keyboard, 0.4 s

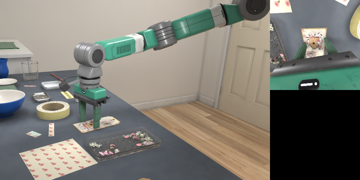R -132 361 776, 0 100 0, -75 0 66, 60. Base. Camera 378, 2 30 95, 100 -6 0

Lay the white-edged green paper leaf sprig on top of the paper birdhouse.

> d1 r14 s3 e4
